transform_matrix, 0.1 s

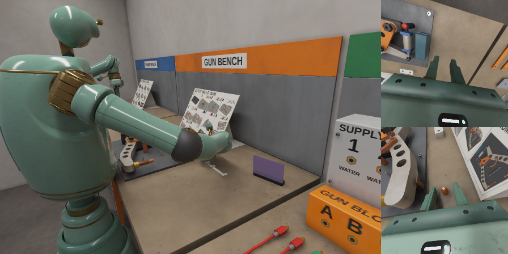R 520 -66 866, 0 85 -53, 100 0 0, 40. L 273 450 1089, 0 0 -100, -1 100 0, 28. Base. Camera 68 -863 1287, 44 85 -30, 88 -48 -6
right matrix: -0.003 1.000 -0.001 0.520 0.529 0.003 0.849 -0.066 0.849 0.002 -0.529 0.866; gripper: 0.040
left matrix: -1.000 -0.007 0.004 0.273 -0.007 1.000 0.000 0.450 -0.004 0.000 -1.000 1.089; gripper: 0.028
base: 0.000 0.000 0.000

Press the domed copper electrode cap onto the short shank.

right matrix: -0.002 1.000 -0.002 0.520 0.533 0.002 0.846 -0.066 0.846 0.001 -0.533 0.867
left matrix: -1.000 -0.007 0.004 0.273 -0.007 1.000 0.000 0.450 -0.005 0.000 -1.000 1.089
